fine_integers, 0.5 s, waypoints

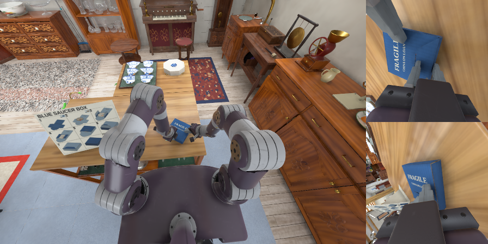R 443 -65 47, 44 59 -68, -40 -55 -73, 0. L 411 28 41, 29 -19 -94, -78 52 -34, 33. Base. Camera 10 -6 814, 55 -4 -83, -8 -100 0
44257,-6547,4704,-22295,7279,-3264,0,41137,2809,4130,-13910,25913,-4572,3289,0,0,0

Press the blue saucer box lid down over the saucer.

44057,-6482,4044,-22433,7333,-3113,18,40831,3018,4765,-13942,25938,-4565,3267,15,12,4
